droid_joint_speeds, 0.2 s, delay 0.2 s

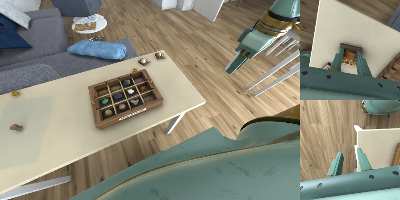R joints 99 100 -64 133 154 -133 -107, 321 -416 979, 0 0 -100, -19 98 0, 35. L joints 102 85 -102 52 -110 94 -142, 382 731 822, 0 0 -100, 99 17 0, 31. Torso joints 213. Base. Camera 184 -27 1229, 46 -20 -86, -40 -92 0

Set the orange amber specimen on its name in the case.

[0.00, 0.01, -0.01, 0.00, -0.01, 0.01, -0.02, 0.68, 0.14, 0.06, 0.07, 0.08, -0.23, 0.21, -0.04, 1.00, 0.000, 0.000, 0.000, 0.00]
